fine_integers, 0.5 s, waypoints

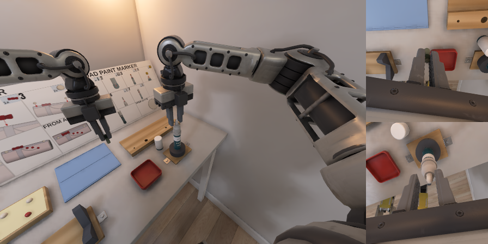R 446 -120 175, 0 0 -100, 30 -95 0, 26. L 473 108 153, -13 -3 -99, 20 -98 0, 9. Base. Head -20 38. Camera 121 -30 429, 74 -27 -62, -34 -94 0
44552,-12045,17463,-31052,-4734,35,2573,47336,10829,15273,31025,3130,-2102,870,0,0,0,-3499,6624

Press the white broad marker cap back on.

44574,-11966,19855,-31051,-4739,39,3871,47358,10826,15301,31025,3130,-2095,6,-1,1,-2,-3497,6622
